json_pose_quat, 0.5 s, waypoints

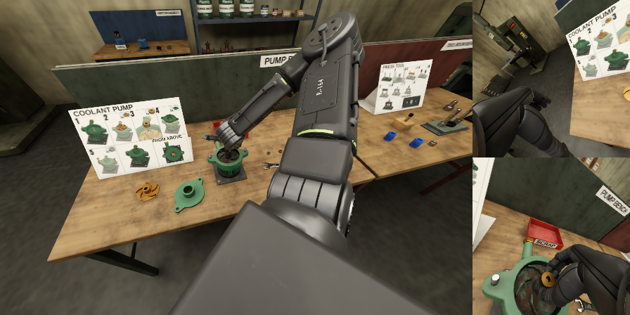R 385 -430 133, 16 6 -99, 33 -94 0, 23, tips 12 20 104, 20 55 105, 5 55 105, -9 34 55, -18 32 50. L 559 102 305, 0 0 -100, -100 0 0, 81, tips 13 10 103, 18 -89 104, 3 -90 105, -11 -90 102, -24 -88 86. Base. Head -56 48. Camera 98 -67 598, 38 -56 -74, -83 -56 0
{"right": {"position": [0.385, -0.430, 0.133], "rotation": [0.014, -0.982, -0.168, -0.085], "gripper": 0.023, "thumb": [0.012, 0.020, 0.104], "index": [0.020, 0.055, 0.105], "middle": [0.005, 0.055, 0.105], "ring": [-0.009, 0.034, 0.055], "little": [-0.018, 0.032, 0.050]}, "left": {"position": [0.559, 0.102, 0.305], "rotation": [0.000, 0.707, -0.707, -0.001], "gripper": 0.081, "thumb": [0.013, 0.010, 0.103], "index": [0.018, -0.089, 0.104], "middle": [0.003, -0.090, 0.105], "ring": [-0.011, -0.090, 0.102], "little": [-0.024, -0.088, 0.086]}, "base": [0.000, 0.000, 0.000], "head": [-0.970, 0.830]}

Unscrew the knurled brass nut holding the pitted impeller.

{"right": {"position": [0.387, -0.429, 0.133], "rotation": [0.023, -0.919, -0.389, -0.058], "gripper": 0.006, "thumb": [0.013, 0.028, 0.103], "index": [0.020, 0.052, 0.104], "middle": [0.005, 0.052, 0.104], "ring": [-0.009, 0.034, 0.052], "little": [-0.017, 0.033, 0.047]}, "head": [-0.969, 0.830]}
